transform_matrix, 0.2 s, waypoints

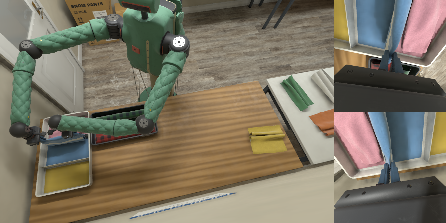R 940 -364 136, 0 0 -100, 79 61 0, 6. L 818 -204 136, 0 0 -100, -79 -61 0, 10. Base. Camera 893 517 1272, -39 -17 -90, -42 91 1
right matrix: -0.609 0.793 -0.003 0.940 0.793 0.609 0.003 -0.364 0.004 0.000 -1.000 0.136; gripper: 0.006
left matrix: 0.607 -0.795 0.002 0.818 -0.795 -0.607 0.003 -0.204 -0.001 -0.003 -1.000 0.136; gripper: 0.010
base: 0.000 0.000 0.000

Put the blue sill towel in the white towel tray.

right matrix: -0.609 0.793 -0.003 0.947 0.793 0.609 -0.004 -0.360 -0.001 -0.005 -1.000 0.114
left matrix: 0.607 -0.795 -0.003 0.824 -0.795 -0.607 -0.001 -0.200 -0.001 0.003 -1.000 0.115; gripper: 0.005
